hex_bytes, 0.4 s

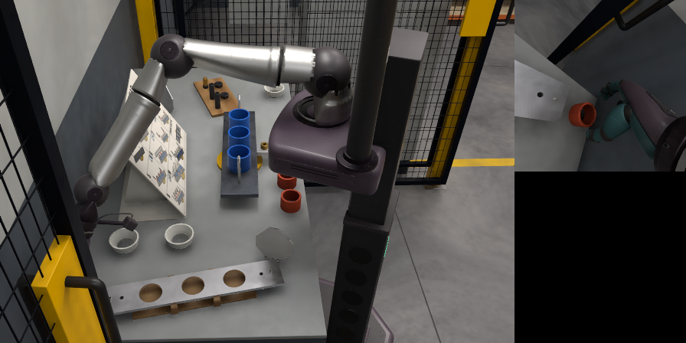R -422 947 732, -30 95 3, -9 0 -100, 75, tips 15 2 124, 24 92 125, 6 92 125, -10 40 66, -21 39 59. Base. Camera 1033, 0 63 77, 100 0 0

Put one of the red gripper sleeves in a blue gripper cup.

7FF81288D800800800391800800800800800800800800800800800800800800800800800800
